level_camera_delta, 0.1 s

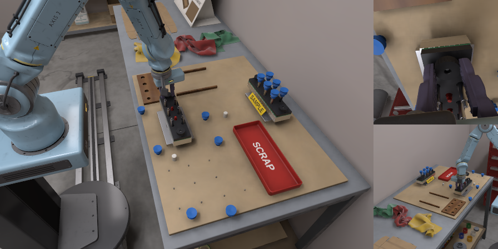R -95 588 706, 0 100 0, 93 0 37, 27. Base. Camera 683, -1 73 69, 100 2 0

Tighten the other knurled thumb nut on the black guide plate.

R499500506501555501490 B500500500
